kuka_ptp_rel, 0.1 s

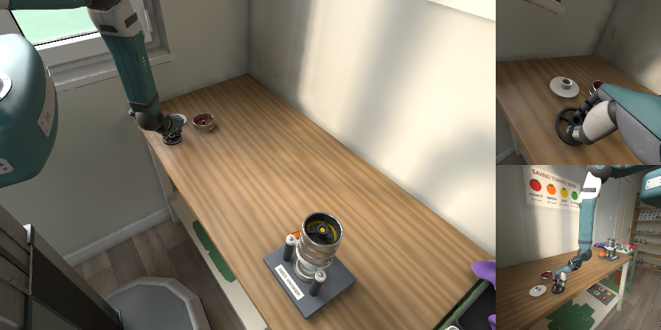R joints -51 94 85 -40 30, 364 421 15, -15 29 -95, 89 46 0, 8, tips 15 31 124, 15 64 125, 7 45 62. Torso joints 938. Camera 259 -436 718, 30 62 -72, 90 -43 0

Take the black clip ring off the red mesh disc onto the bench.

GRIP(11.6)
SET_thumb({thumb_x 0.0, thumb_y -2.7, thumb_z 0.0})
SET_index({index_x 0.0, index_y 2.3, index_z -0.1})
